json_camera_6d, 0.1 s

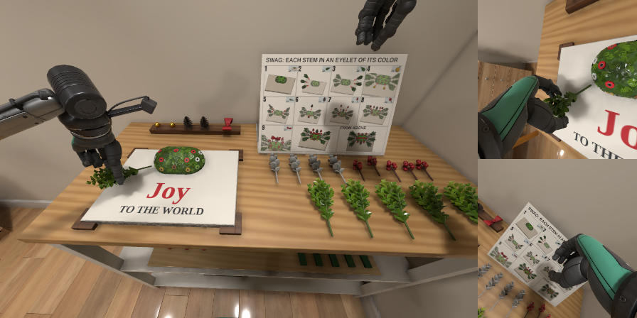R 254 -231 305, -1 66 75, -14 -75 65, 22, tips 15 29 125, 21 65 125, 4 66 125, -12 66 122, -28 68 109. L -309 41 405, 0 91 40, 69 29 -67, 44, tips 15 -18 124, 24 -76 125, 6 -79 125, -10 -43 56, -22 -41 51. Base. Head 2 28. Camera 1168, -1 -72 -69
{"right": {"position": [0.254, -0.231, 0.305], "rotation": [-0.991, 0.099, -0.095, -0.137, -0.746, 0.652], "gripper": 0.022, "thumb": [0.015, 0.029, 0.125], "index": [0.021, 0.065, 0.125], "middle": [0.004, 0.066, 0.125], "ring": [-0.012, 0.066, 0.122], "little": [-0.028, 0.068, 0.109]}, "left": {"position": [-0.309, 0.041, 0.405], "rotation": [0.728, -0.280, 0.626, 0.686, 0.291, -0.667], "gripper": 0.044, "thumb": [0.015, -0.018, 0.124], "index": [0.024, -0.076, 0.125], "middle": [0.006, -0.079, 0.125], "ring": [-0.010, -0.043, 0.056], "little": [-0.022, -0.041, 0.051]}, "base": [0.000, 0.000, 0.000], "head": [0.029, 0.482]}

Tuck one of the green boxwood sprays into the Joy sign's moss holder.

{"right": {"position": [0.254, -0.231, 0.305], "rotation": [-0.991, 0.099, -0.095, -0.137, -0.746, 0.652], "gripper": 0.022, "thumb": [0.015, 0.028, 0.125], "index": [0.021, 0.065, 0.126], "middle": [0.004, 0.066, 0.125], "ring": [-0.012, 0.065, 0.122], "little": [-0.028, 0.068, 0.109]}, "left": {"position": [-0.306, 0.044, 0.406], "rotation": [0.726, -0.304, 0.617, 0.687, 0.290, -0.666], "gripper": 0.030, "thumb": [0.016, -0.035, 0.121], "index": [0.023, -0.068, 0.124], "middle": [0.006, -0.071, 0.124], "ring": [-0.010, -0.043, 0.056], "little": [-0.022, -0.041, 0.050]}, "base": [0.000, 0.000, 0.000], "head": [0.029, 0.482]}
